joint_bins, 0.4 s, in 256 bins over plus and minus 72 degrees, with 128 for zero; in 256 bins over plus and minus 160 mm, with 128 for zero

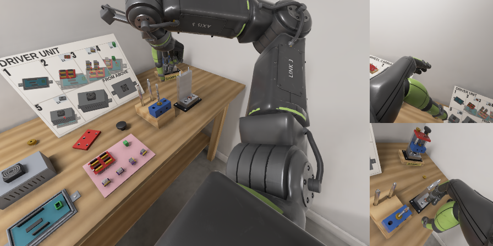R joints 143 60 -117 116 -100 112 -72, 415 -369 224, 8 -5 -100, 40 -91 8, 34, tips 15 21 125, 24 70 125, 6 71 126, -10 40 66, -22 39 59. L joints 104 56 -34 127 66 -93 106, 397 193 466, 65 -64 -41, -76 -54 -37, 96, tips 15 12 123, 21 -106 124, 4 -106 125, -13 -107 122, -28 -104 102. Torso joints 331. Base. Head -50 45. Camera 72 -62 442, 46 -54 -71, -76 -64 0

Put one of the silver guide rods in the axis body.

112 112 126 100 117 105 106 48 129 135 126 127 121 127 128 124 126 128 129 126 128 128 128 128 128 128 128 128 128 128 255 128 128 128 128 128 128 128 128 128 128 128 128 128 128 128 128 128 128 128 128 128
